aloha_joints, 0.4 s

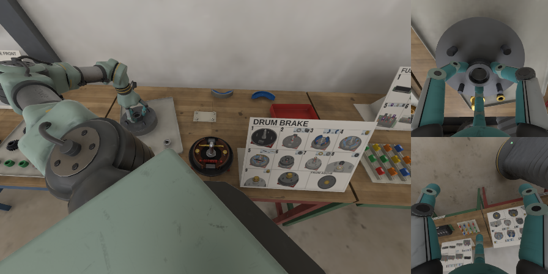R joints -10 122 25 108 -92 110 83, 363 -402 458, 0 0 -100, 0 100 0, 142, tips 0 -82 147, 71 41 147, -71 41 147. L joints 104 105 -129 81 -111 76 -59, 198 702 80, 0 0 -100, 96 -27 0, 42, tips 0 29 146, 25 -16 147, -24 -14 146. Torso joints 492. Base. Head 48 54. Camera 73 61 678, 39 43 -81, 74 -67 0
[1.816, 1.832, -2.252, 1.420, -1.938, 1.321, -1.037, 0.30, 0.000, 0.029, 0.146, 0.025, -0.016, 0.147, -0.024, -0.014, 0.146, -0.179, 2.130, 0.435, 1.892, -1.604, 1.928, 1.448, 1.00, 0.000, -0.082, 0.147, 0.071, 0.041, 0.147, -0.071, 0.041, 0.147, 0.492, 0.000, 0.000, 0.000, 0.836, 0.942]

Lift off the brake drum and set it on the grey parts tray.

[1.807, 1.837, -2.236, 1.431, -1.946, 1.325, -1.032, 0.19, 0.000, -0.007, 0.124, -0.018, 0.011, 0.110, 0.018, 0.011, 0.111, -0.175, 2.127, 0.430, 1.891, -1.607, 1.930, 1.444, 1.00, 0.000, -0.082, 0.147, 0.071, 0.041, 0.147, -0.071, 0.041, 0.147, 0.492, 0.000, 0.000, 0.000, 0.836, 0.942]
